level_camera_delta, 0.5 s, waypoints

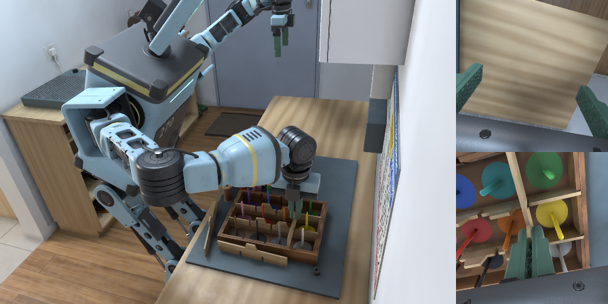R 111 674 715, 0 100 -1, 94 0 -34, 3. L 152 442 1326, 0 100 0, 33 0 94, 110. Base. Camera 751, -5 55 83, 100 9 0

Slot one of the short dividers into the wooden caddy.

R500503500500500499497 L500500500500500500500 B500500500
